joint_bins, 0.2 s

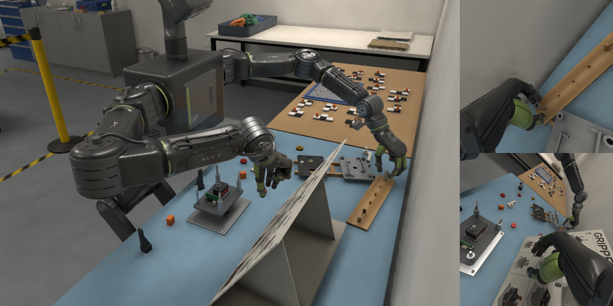R joints 101 60 -99 119 114 -56 -34, 379 -143 158, 0 0 -100, 7 100 0, 31, tips 15 24 125, 24 70 125, 6 69 125, -10 40 66, -21 39 59. L joints 88 45 -106 73 85 -37 14, 632 272 42, 0 1 -100, -95 32 0, 26, tips 14 -26 125, 24 -67 126, 6 -68 126, -10 -41 66, -22 -39 60. Torso joints 378. Base. Camera 649 -815 673, -42 76 -50, 88 48 -2

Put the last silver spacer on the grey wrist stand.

128 128 128 128 128 128 128 82 128 128 128 128 128 128 128 128 128 128 128 128 128 128 128 128 128 128 128 128 128 128 38 129 123 128 128 134 128 128 133 128 128 128 128 128 128 128 128 128 128 128
